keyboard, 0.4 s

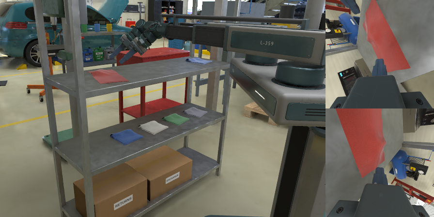R -281 241 1486, -73 68 -13, -67 -74 -12, 0. L -200 239 1328, -74 67 6, 67 74 -5, 0. Camera 1280, 1 34 94, 100 -3 0

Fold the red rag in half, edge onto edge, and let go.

R> d1 f18 L> f18
